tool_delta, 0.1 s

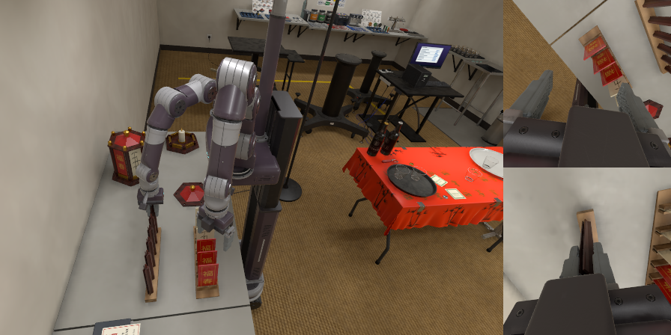R -295 947 794, 0 100 0, 98 0 18, 20. L -23 744 546, 0 100 0, -82 0 57, 94. Base. Camera 1105, 8 63 77, 99 -13 0

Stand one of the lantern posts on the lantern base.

R504500478500500499480 L500500500
